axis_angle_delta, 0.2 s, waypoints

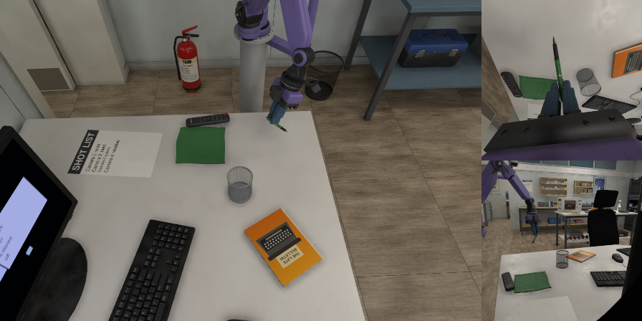R 327 364 201, 30 -13 -94, 41 91 0, 11. Camera 940 774 924, -46 -41 -79, -67 74 1

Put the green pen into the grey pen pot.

position: 1.8 0.4 1.1; rotation: -0.41 -0.89 0.19 7.8; gripper: 0.9
